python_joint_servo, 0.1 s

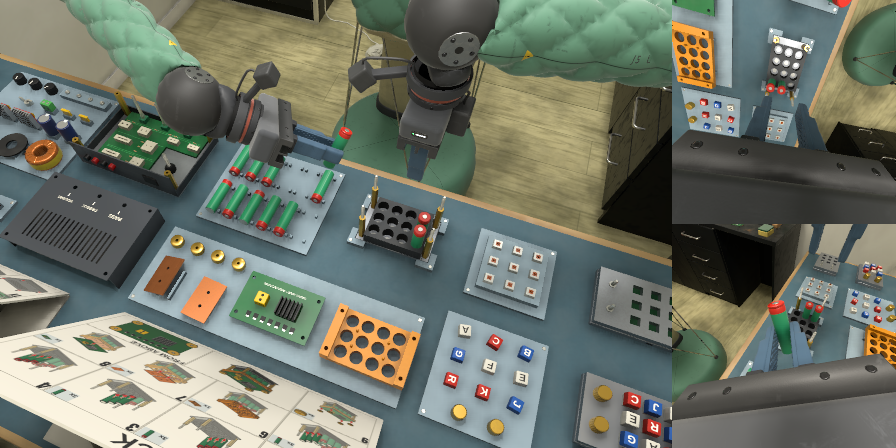R joints 100 40 -98 103 -25 51 -91, 713 37 145, -30 84 -45, 84 46 29, 17. L joints 106 44 -87 107 105 -100 155, 722 168 195, 0 0 -100, -100 0 0, 32. Torso joints 455. Base. Camera 1134 222 698, -47 -21 -86, -38 93 -1
right.servo_j([1.748, 0.700, -1.713, 1.802, -0.442, 0.890, -1.580])
right.gripper.move(0.017)
left.servo_j([1.849, 0.775, -1.517, 1.872, 1.826, -1.739, 2.699])
left.gripper.move(0.032)
torso.move(0.455)
base.move(0.000, 0.000, 0.000)

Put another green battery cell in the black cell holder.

right.servo_j([1.695, 0.707, -1.683, 1.824, -0.373, 0.777, -1.551])
right.gripper.move(0.000)
left.servo_j([1.860, 0.757, -1.533, 1.871, 1.831, -1.724, 2.714])
torso.move(0.458)
